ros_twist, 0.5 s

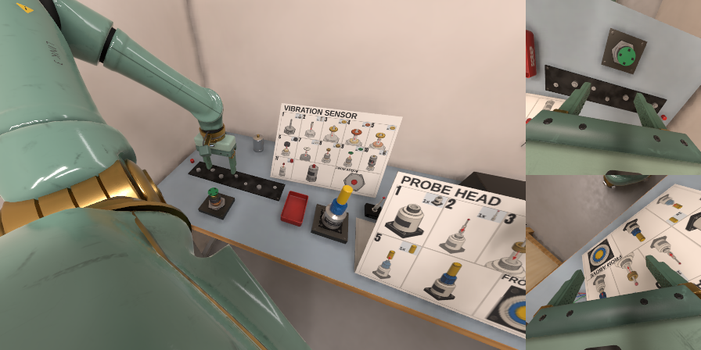R 547 -227 250, 0 0 -100, -5 100 0, 110. L 298 476 149, 0 1 -100, -53 85 1, 78. Base. Head 48 45. Camera 110 59 546, 47 53 -71, 74 -67 0

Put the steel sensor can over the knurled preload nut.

right_twist: {linear: {x: 0.000, y: 0.000, z: 0.000}, angular: {x: 0.00, y: 0.00, z: 0.00}}
right_gripper: {position: 0.110}
left_twist: {linear: {x: 0.000, y: 0.000, z: 0.000}, angular: {x: 0.00, y: 0.00, z: 0.00}}
left_gripper: {position: 0.078}
cmd_vel: {linear: {x: 0.015, y: 0.121}, angular: {z: -0.483}}
head: {pan: 0.00, tilt: 0.00}
